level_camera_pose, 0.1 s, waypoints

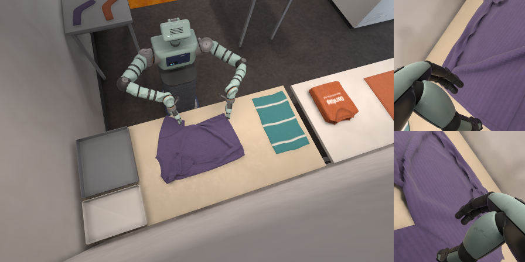R -109 1309 566, 0 100 0, 51 0 -86, 52, tips 12 7 104, 18 71 105, 3 71 105. L 259 1290 611, 0 100 1, -5 -1 100, 52, tips 12 -7 104, 18 -72 105, 3 -72 105. Base. Camera 1430, 2 94 34, 100 -3 0
R473827391500600500551500414052t500500500i500500500m500500500 L565823403500600501495499600052t500500500i500500500m500500500 B500500500

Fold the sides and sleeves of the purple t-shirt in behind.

R467828395500600500553500415047t501505500i500497500m500498500 L565824407501600500489500599052i500501500
